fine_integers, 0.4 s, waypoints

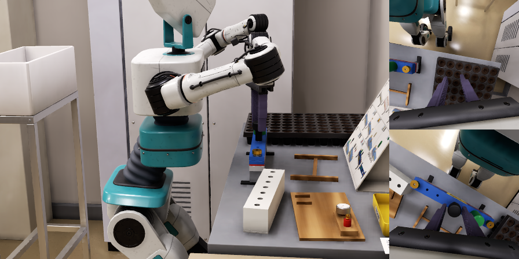R 320 -50 142, 0 0 -100, -29 96 0, 49. L 329 293 172, 0 0 -100, -24 97 0, 38. Base. Camera 252 -1898 615, -7 96 -25, 100 7 -3
31962,-5020,14150,4585,-31051,-54,4904,32943,29256,17204,-3752,31143,32,3791,0,0,0

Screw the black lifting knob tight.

31912,-4947,14130,12466,-28793,-70,904,32967,29254,17147,-3755,31147,33,3791,5,-3,3
